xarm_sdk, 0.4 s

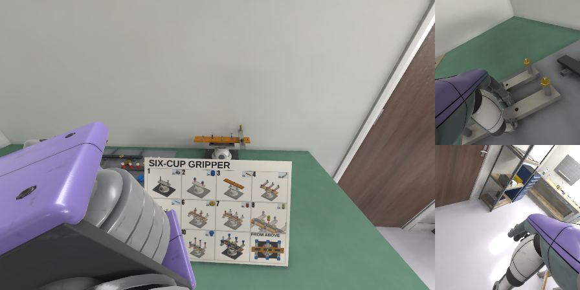R 380 -438 475, 0 0 -100, 98 -18 0, 96, tips 15 -12 123, 21 106 124, 4 106 125, -13 107 122. L -184 828 24, 6 16 -99, 87 -49 -3, 21, tips 15 -30 124, 24 -66 125, 6 -66 125, -10 -40 63. Base. Head 63 32. Camera 127 80 516, 39 76 -52, 89 -45 0
right.set_servo_cartesian([380.3, -437.8, 475.5, -180.0, 0.1, 79.9])
right.set_gripper_position(850)
right.move_thumb(15.0, -12.0, 123.1)
right.move_index(21.1, 105.7, 124.2)
right.move_middle(4.0, 106.2, 125.3)
right.move_ring(-12.5, 106.7, 121.6)
left.set_servo_cartesian([-183.7, 827.7, 24.1, -178.4, -9.4, 60.7])
left.set_gripper_position(184)
left.move_thumb(14.8, -30.0, 124.2)
left.move_index(23.8, -65.7, 125.3)
left.move_middle(5.8, -65.8, 125.1)
left.move_ring(-9.9, -40.2, 62.6)
base.move(0.0, 0.0, 0.0)
head.move(63.1, 31.5)

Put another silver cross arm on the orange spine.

right.set_servo_cartesian([380.3, -437.9, 475.4, -180.0, 0.1, 79.9])
right.move_thumb(14.9, -11.9, 123.1)
left.set_servo_cartesian([-183.2, 828.0, 46.3, -178.4, -9.4, 60.7])
left.set_gripper_position(53)
left.move_thumb(16.8, -50.6, 117.3)
left.move_index(22.7, -55.4, 122.4)
left.move_middle(5.6, -54.9, 121.2)
left.move_ring(-9.9, -40.7, 58.6)
base.move(-0.1, 0.0, 0.0)
head.move(63.0, 31.5)
